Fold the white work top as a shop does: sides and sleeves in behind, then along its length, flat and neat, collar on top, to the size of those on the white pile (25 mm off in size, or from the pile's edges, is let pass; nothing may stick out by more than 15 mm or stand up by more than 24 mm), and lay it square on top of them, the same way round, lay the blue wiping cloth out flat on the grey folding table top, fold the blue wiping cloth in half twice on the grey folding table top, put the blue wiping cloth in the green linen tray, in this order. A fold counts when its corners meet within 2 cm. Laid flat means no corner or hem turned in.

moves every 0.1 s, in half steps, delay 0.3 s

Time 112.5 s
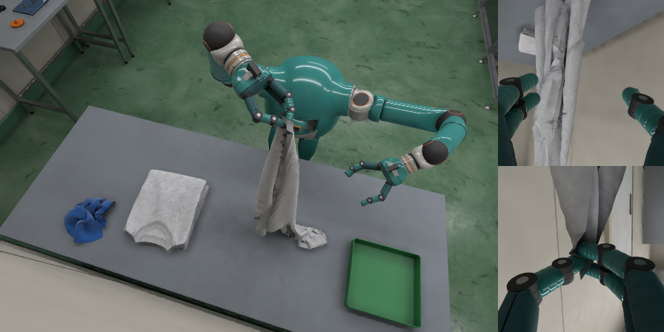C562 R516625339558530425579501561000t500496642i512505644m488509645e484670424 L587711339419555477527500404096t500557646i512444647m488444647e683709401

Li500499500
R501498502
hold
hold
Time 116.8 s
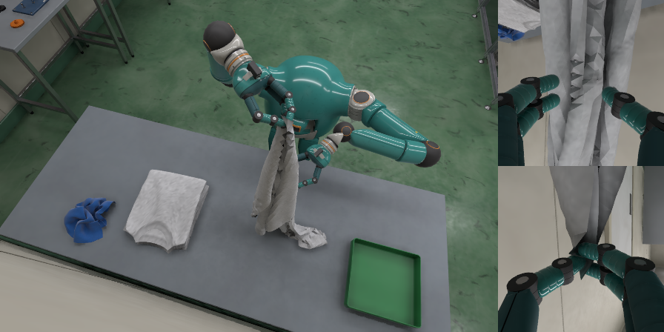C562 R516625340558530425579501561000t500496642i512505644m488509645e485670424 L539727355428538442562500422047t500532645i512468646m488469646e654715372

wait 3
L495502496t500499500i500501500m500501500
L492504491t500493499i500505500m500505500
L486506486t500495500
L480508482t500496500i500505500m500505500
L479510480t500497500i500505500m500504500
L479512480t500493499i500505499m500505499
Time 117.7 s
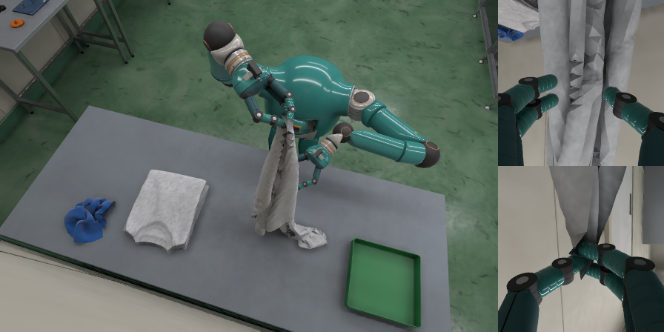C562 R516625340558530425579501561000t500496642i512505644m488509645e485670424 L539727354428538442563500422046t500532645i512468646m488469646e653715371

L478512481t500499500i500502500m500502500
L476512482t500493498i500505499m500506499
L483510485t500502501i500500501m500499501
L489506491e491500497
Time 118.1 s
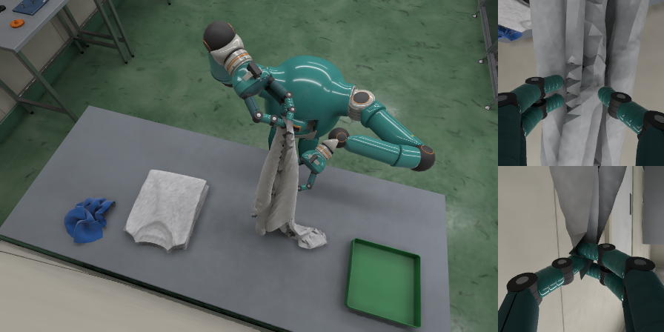C562 R516625339558530424579501561000t500496642i512505644m488508645e485670424 L534729349428538442562500422034t500526645i512474646m488474646e649718369

L494502494
Li500499500m500499500
hold
hold
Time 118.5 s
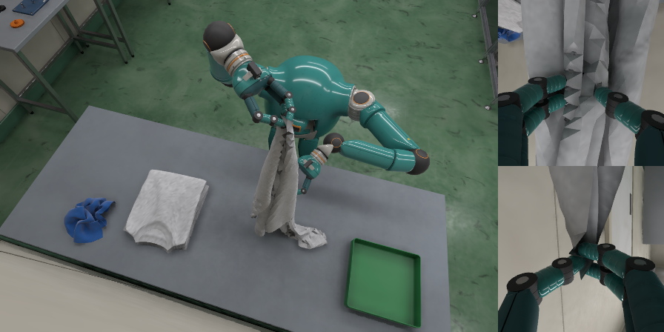C562 R516625339558530425579501561000t500496642i512505644m488508645e485670424 L530731346428538442562500422032t500525645i512476647m488476647e646720367

hold
hold
hold
hold
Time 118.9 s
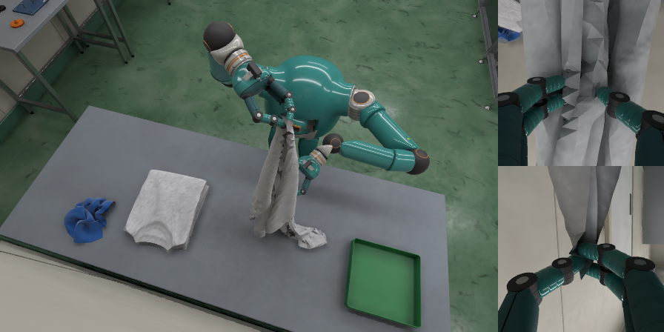C562 R516625339558530425579501561000t500496642i512505644m488508645e484671424 L530732346428538442562500422034t500526646i512475647m488475647e645719367

hold
hold
hold
hold
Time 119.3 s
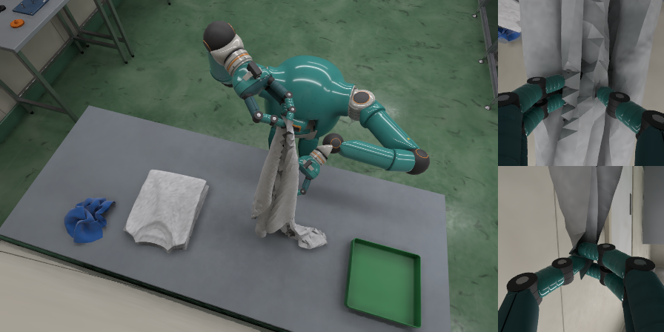C562 R516625340558530425579501561000t500496642i512505644m488508645e484670424 L530731346428538442562500422034t500526646i512475647m488475647e645719367

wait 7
L499500503t500499500
L496500505t500491497i500507498m500507498
L494498509t500481493i500514496m500515496
L492500510t500473489i500521493m500521493
L492500510t500479491i500518494m500518494
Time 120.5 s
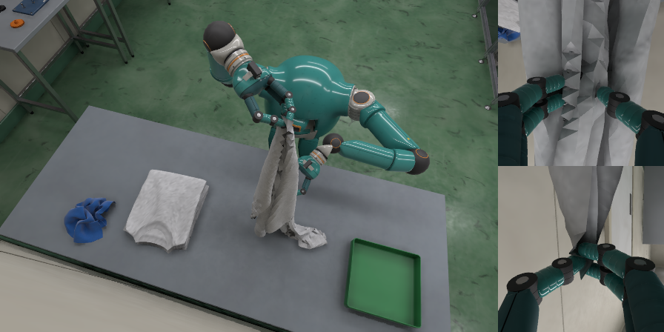C562 R516625340558530425579501561000t500496642i512505644m488508645e484670424 L530732346428538442563500422034t500526646i512475647m488475647e645719367

L492500510t500487495i500513496m500513496e487510495
L494500509t500490496i500511497m500512496
L496502505t500489495m500513495e489516495
R500500500502500499500 Lt500487494i500511496m500514495
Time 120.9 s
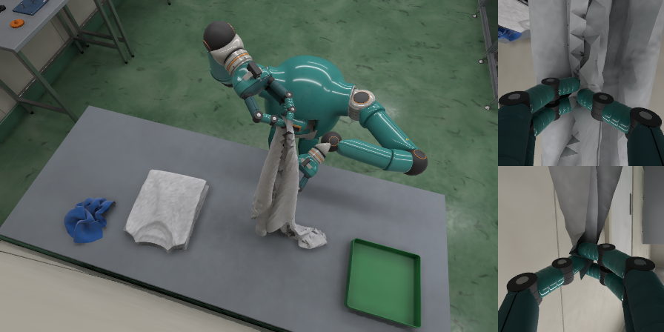C562 R516625340558530425579501561000t500496642i512505644m488508645e484670424 L528731348428538442562500422000t500504638i512492642m488491642e643719366

L500500500i500512495
Lt500486493m500514494
Li500512495m500515494
Lt500485492i500512495m500515493
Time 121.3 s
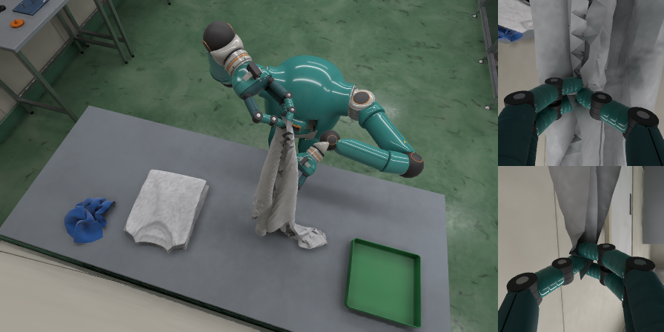C562 R516625339558530425579500561000t500496642i512505644m488508645e485670424 L527732349428538442562500422000t500504640i512494643m488492644e641722365

Lm500516493
Lt500484491i500513494
hold
Lm500517492
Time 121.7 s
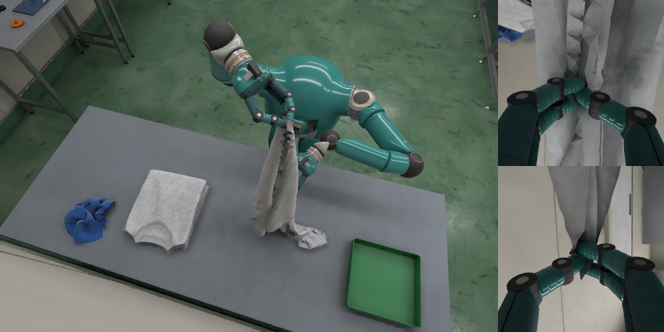C562 R516625340558530425579500561000t500496642i512505644m488508645e485670424 L528731349428538442562500422000t500503641i512496643m488493644e641722365

Lt500483490
Li500514493
hold
hold
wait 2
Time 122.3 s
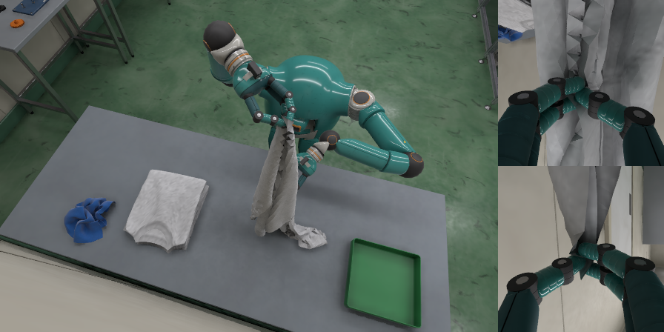C562 R516625340558530425579500561000t500496642i512505644m488508645e485670424 L528731349428538442562500422000t500503641i512496644m488493645e641722365

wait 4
R494502502497500507500 L516490494495500496500
R491504504495500513500 L533480488489502491500
R487506506492502520500 L553468479484504484500
R483508507491502526500 L568458471480506482500
R478508507490502528500 L574454470478508481500e573460545
R480510506489500529500 L572452471477506480500
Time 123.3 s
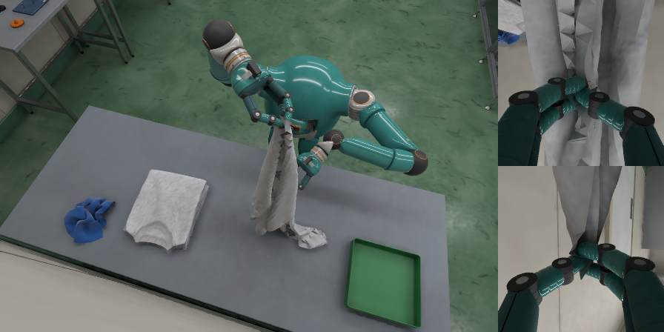C562 R515626340556532424579507561000t500496642i512505644m488508645e484670424 L532729347429538441562493421000t500503641i512496644m488493645e645720366

R477510506489500529500 L566450470477506480500m500517491
R473512503489502529500 L558448468475506478500
R473510503487502531500 L553442467475506478500
R472512502488500532500 L547438466475506478500
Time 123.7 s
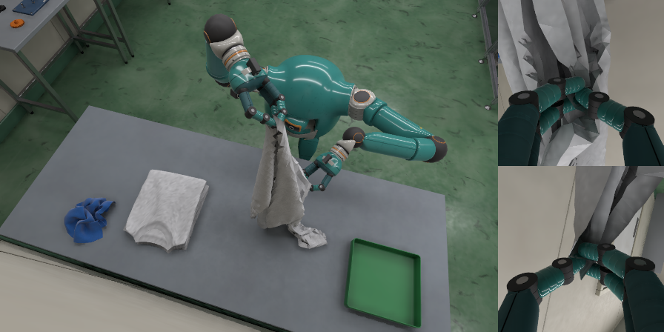C562 R510628341548537420575529559000t500496642i512505644m488508645e480671425 L548719341432538438555471422000t500503641i512496644m488493645e659713375

R471510500490500531500 L543436464475508478500
R468508500489502529500 L542434462474508476500
R468510500488502532500 L543432464473506477500
R468512500488500532500 L539432464474506479500e503480512
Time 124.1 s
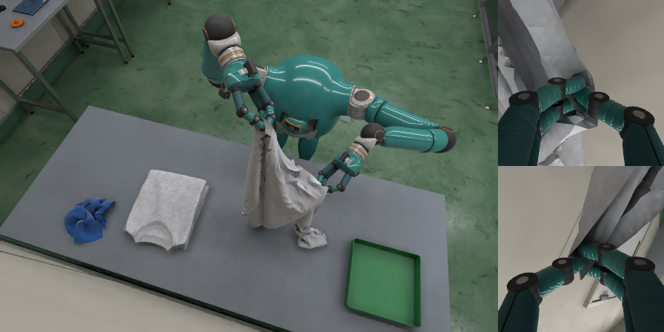C562 R504631341539539417567551555000t500496642i512505644m488508645e475673426 L559706334435538434545449426000t500503641i512496644m488493645e667708382

R468512500487500531500 L534430465475506478500
R466514499487502531500 L529428468474506476500
R466516499488502532500 L520424469473506477500m500518491
R467518498488500532500 L514420471474506479500
